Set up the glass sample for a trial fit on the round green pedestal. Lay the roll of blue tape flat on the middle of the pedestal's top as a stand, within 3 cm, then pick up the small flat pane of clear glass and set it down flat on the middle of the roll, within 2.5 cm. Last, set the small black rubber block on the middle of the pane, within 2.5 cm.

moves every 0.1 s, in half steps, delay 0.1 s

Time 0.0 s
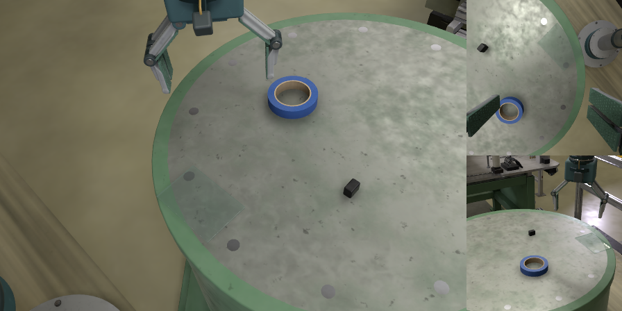C553 R481624390500600500400500499164e355467341

hold
R506504505500496500500
R515512514500492500500
R528522526500484500500
R539530537500476500500
R551538549500472500500
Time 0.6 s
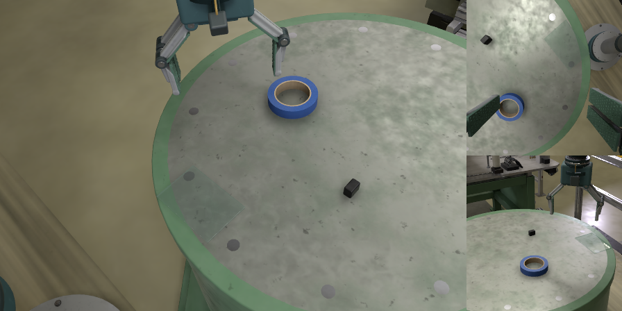C553 R486628395500600500401500486164e363470345

R556542552500470500500
R557544554501468498500
R557546554501466498500
R556548552501466498500
R556550552501466498500
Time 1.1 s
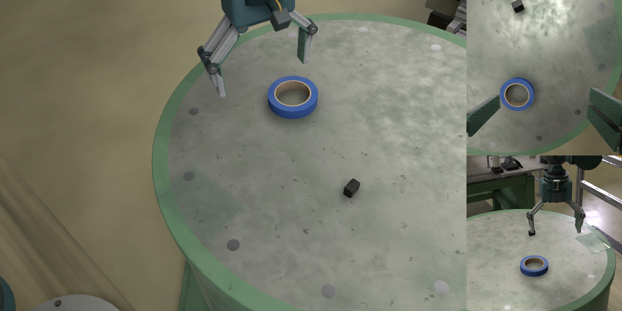C553 R500640408499600499409499459164e379478353

R552554550502468497500
R552558547504468498500
R544558538503468500500
R534562531501472498500
R518552519502482497500
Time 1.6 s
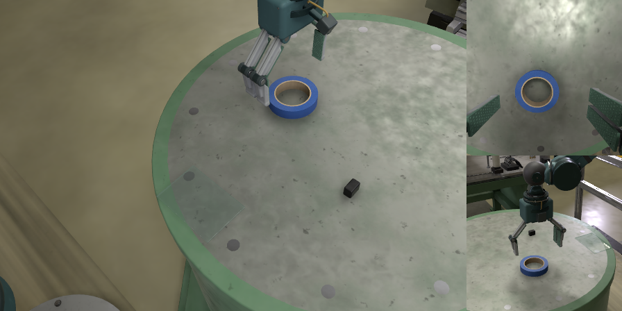C553 R515657422499600499428499431164e399494366

R507540508502492497500
R500520500
R500508500
hold
hold
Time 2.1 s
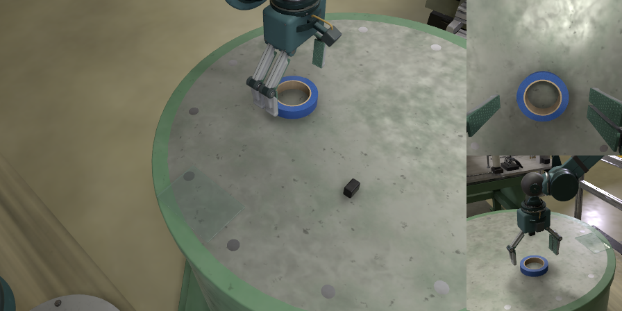C553 R516663422500600500430500428164e402496367

R499514504500500500485
R500526507500500500472
R500530507
R499522502
R500514500
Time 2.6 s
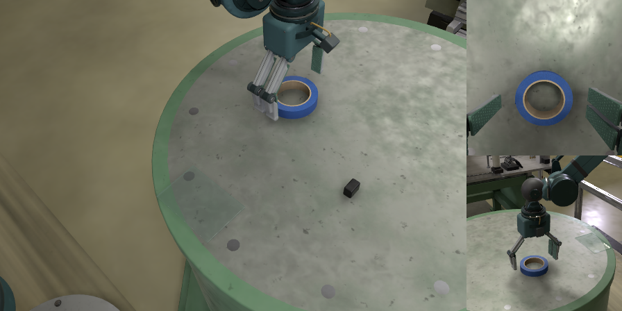C553 R515669424500600500430500428142e404499369

R500504500
hold
R500500500500500500463
hold
hold
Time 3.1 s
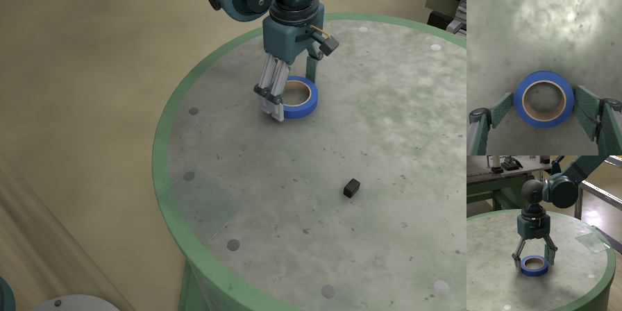C553 R515669424500600500430500428110e404499369

hold
hold
hold
R501484498
R508468493
R527466475
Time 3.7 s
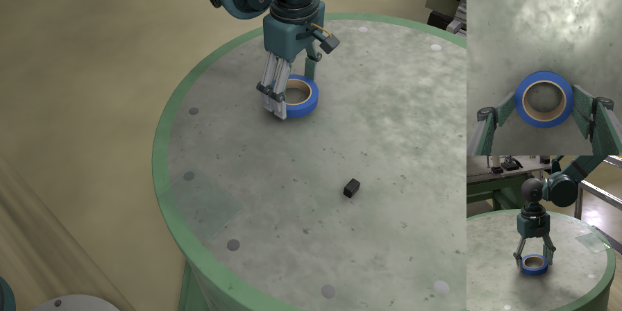C553 R516666423500600500430500428110e403498368

R550474458
R565484441
R574494433
R578502431
R575504434
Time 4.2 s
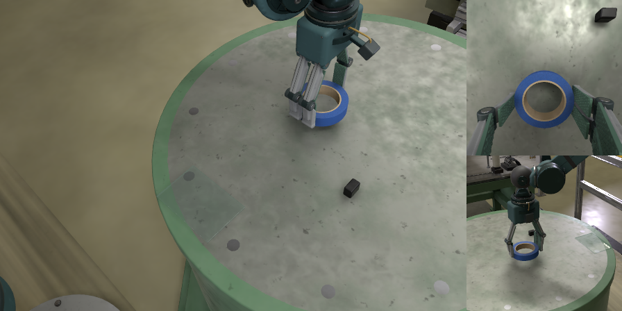C553 R531662409499600501430500428110e408500362

R562516444
R543530460
R522532481
R506526495
R500514500
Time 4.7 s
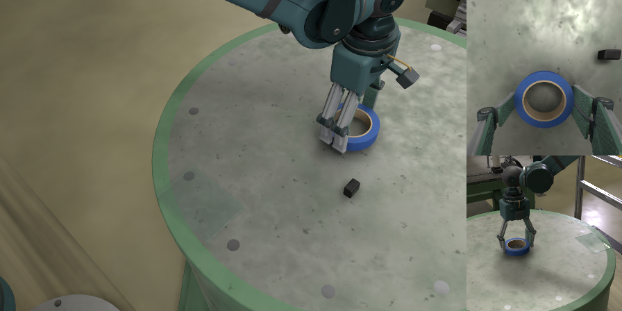C553 R544669398500600501430500428110e418508358

hold
R500500500
hold
R500500500500500500525
hold
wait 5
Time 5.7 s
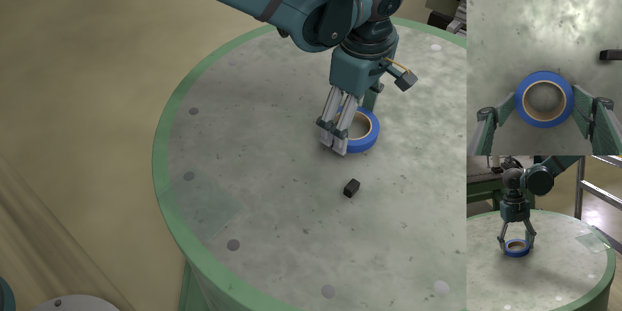C553 R544669398500600500430500428111e418508358

hold
hold
hold
R500498500
R500484500
R497466498
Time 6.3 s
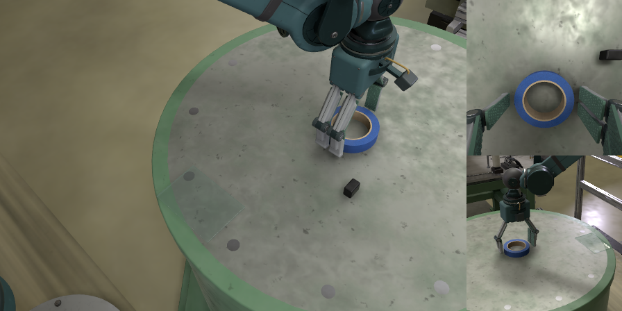C553 R544669398500600500430500428135e418508358

R482450491
R463446482
R437464467
R415490456
R405502453
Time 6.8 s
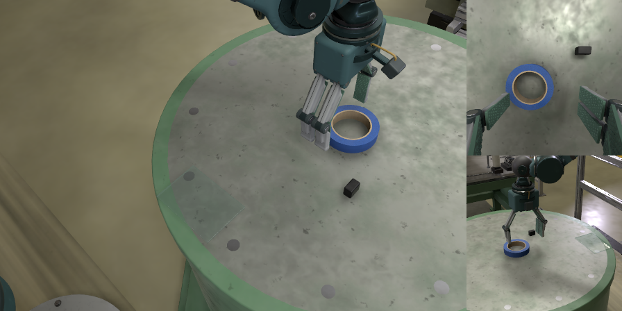C553 R531658391501600501430501428135e405495353

R405502453
R406504451
R405504453
R405504453
R406504451
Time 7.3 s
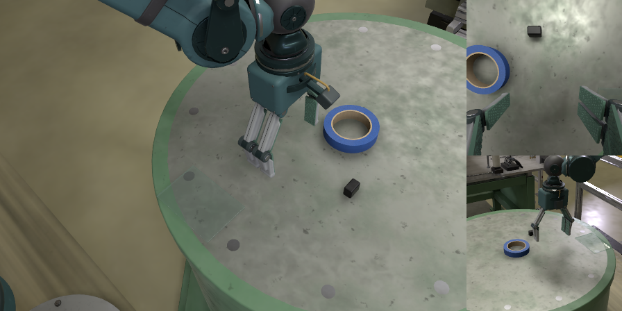C553 R504659378502600501430502428135e390482346

R405504450
R404502452
R405502453
R408504453
R414506455
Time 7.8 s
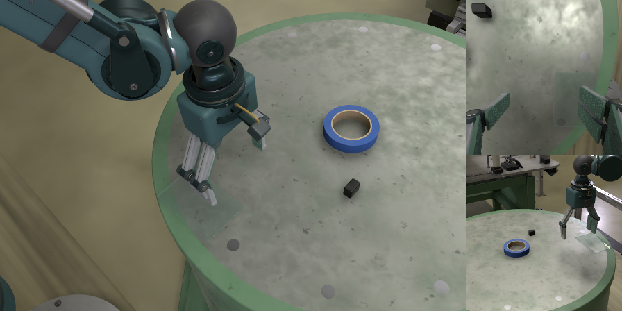C553 R478660365502600501430502428135e374473339

R426508461
R450514477
R472520487
R491516496
hold
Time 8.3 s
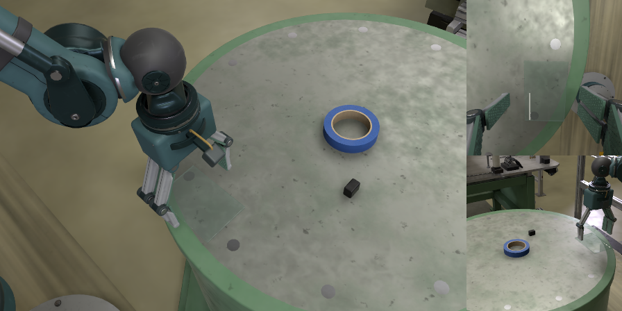C553 R466663359501600501430501428135e370471337

R500500500
hold
R500502500499500502497
R500510500499500502507
R500518500500500500490
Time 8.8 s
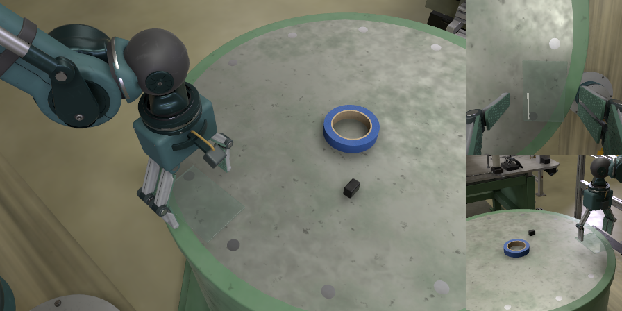C553 R466664359500600500430500428135e371472338

R501526498
R501530498500500500492
R500526500
R500516500
R500508500
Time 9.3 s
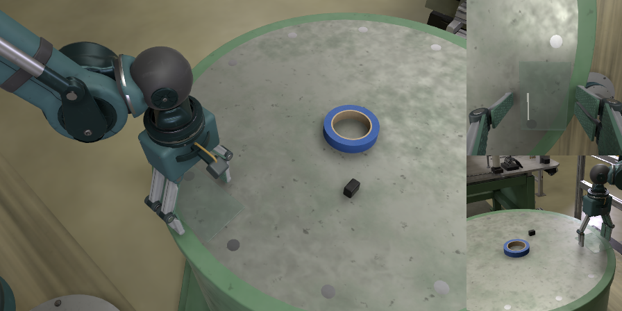C553 R466670359500600500430500428124e377475339

hold
hold
R500498500500500500462
hold
R500500500
hold
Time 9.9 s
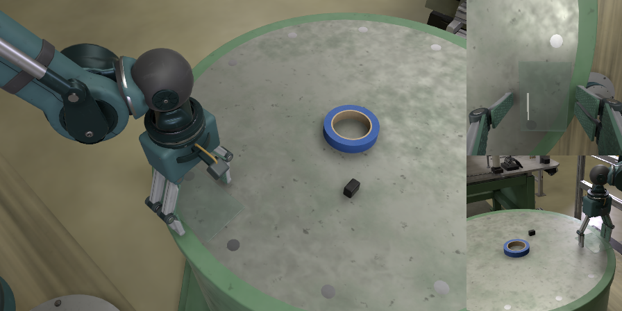C553 R466671359500600500430500428124e378475339

hold
hold
hold
hold
R500486500
R502468501
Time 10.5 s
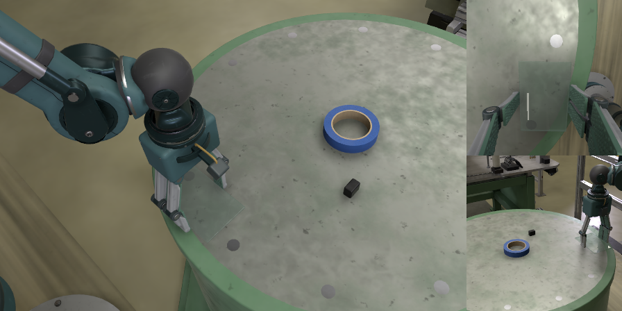C553 R466671359500600500430500428100e378475339

R508446503
R522436511
R551452526
R578478539
R592496547
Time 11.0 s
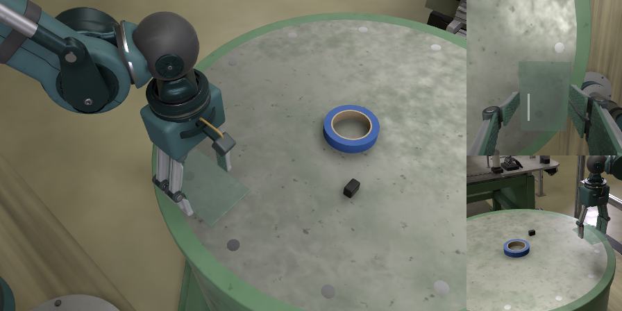C553 R472658361500600500430500428100e370471338

R592498547
R592500547
R590500546
R592500547
R592500547
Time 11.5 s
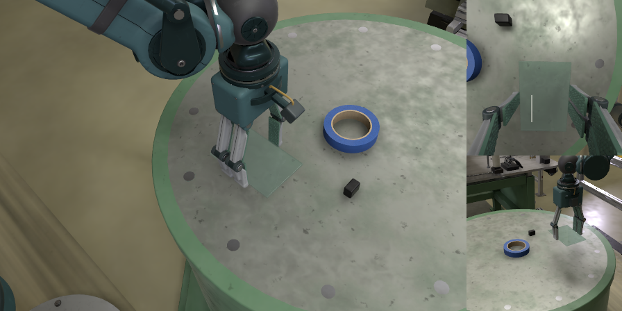C553 R499657376499600499430498428100e389482346

R592500547
R592500545
R592500545
R592500547
R591500549
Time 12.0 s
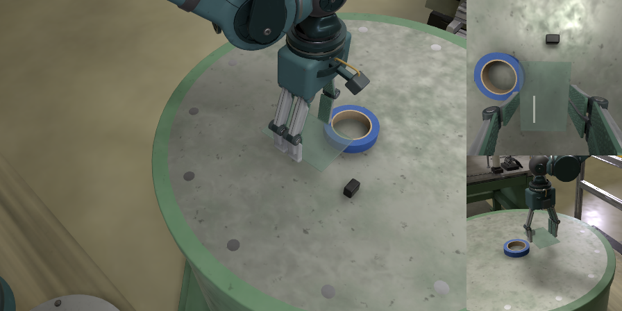C553 R522657387498600499430498428100e401491351

R586504545
R571516536
R550530523
R526532512
R508526503
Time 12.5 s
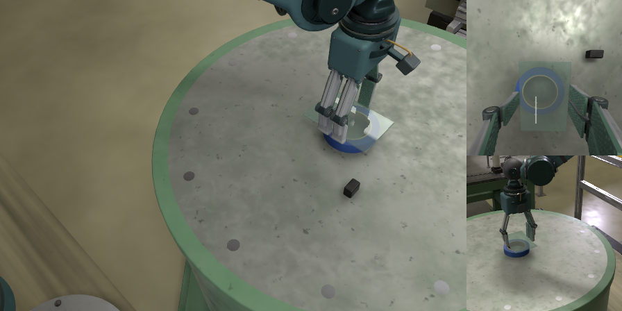C553 R543662398499600499430499428100e416505357

R500512500
hold
hold
R501500498
hold
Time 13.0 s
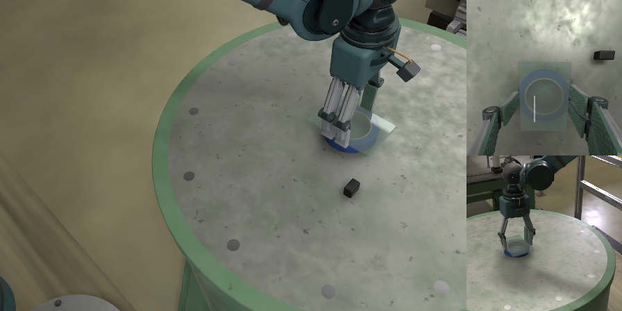C553 R544664398500600500430500428100e416505357

hold
R500500500500500500525
hold
hold
hold
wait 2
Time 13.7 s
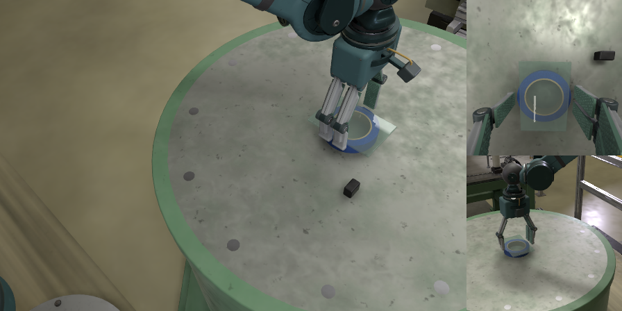C553 R544664398500600500430500428125e416506357

hold
hold
R500492500
R500478500
R498466499500506500500
R498466499500518500500
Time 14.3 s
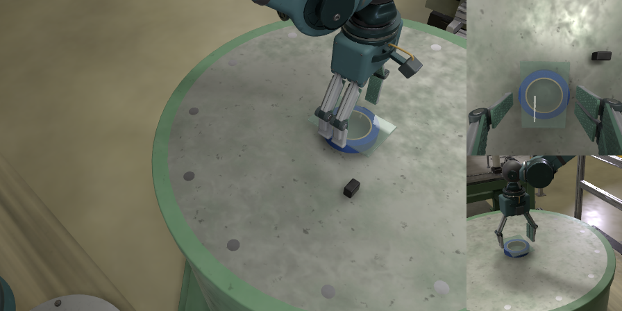C553 R544660398500600500429500430125e415504357

R498468493500528500500
R498472486500532500500
R497478478500534500503
R496488472500534500503
R494494468500534500492
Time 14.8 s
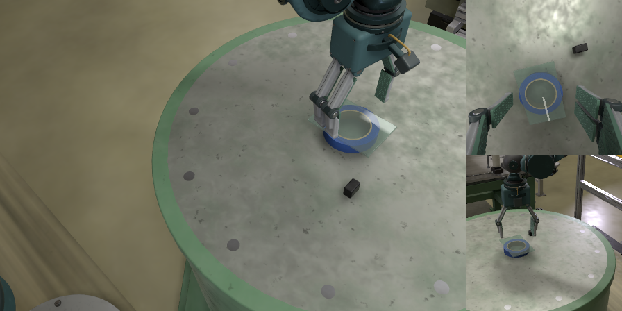C553 R543654394500600500413500451125e412500355

R494500468500536500500
R494502468500536500482
R497502468500534500500
R495502466499534502494
R494502468499534502500
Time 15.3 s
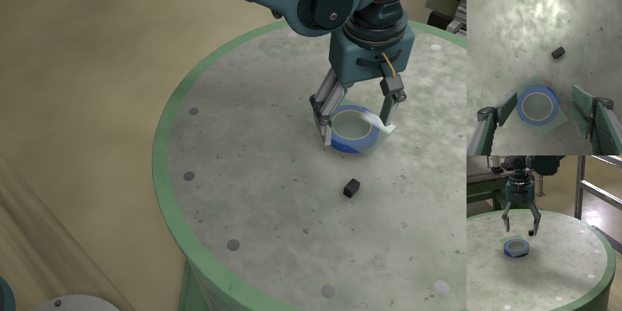C553 R542654384500600500401500487104e410498350

R494502468500534500493
R495502466500534500500
R495502466499534502494
R494502468499534502500
R494502468498534499500
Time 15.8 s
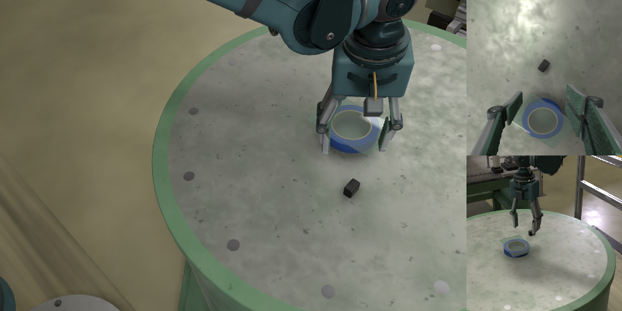C553 R540654376500600501402500517090e409496347

R495502466498536499500
R495502466499536502500
R495504466499534502500
R496506469499534502500
R496508469500534500500
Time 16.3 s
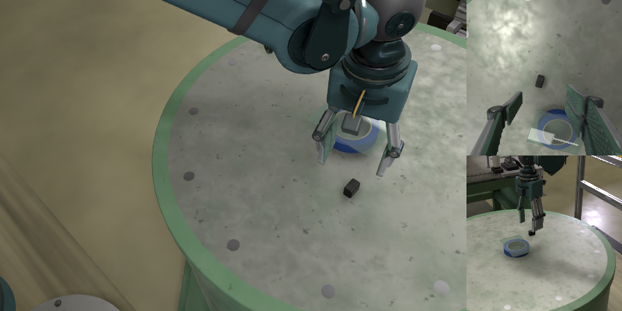C553 R539655367500600500413500550090e408495343

R497514475500530500500
R495520484500522500500
R499518492499512502500
R500508497
hold
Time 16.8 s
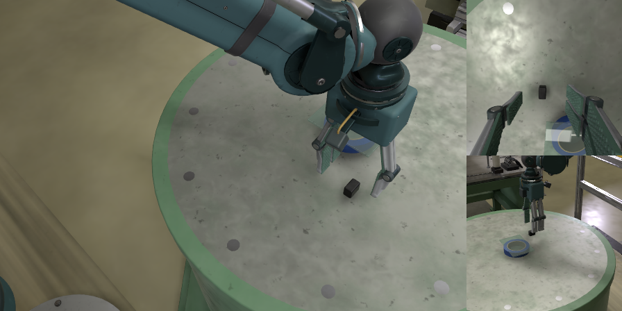C553 R538659362500600500426500567090e409496340

hold
hold
R501510498500502500486
R502522494500504500462
R505532494500504500500
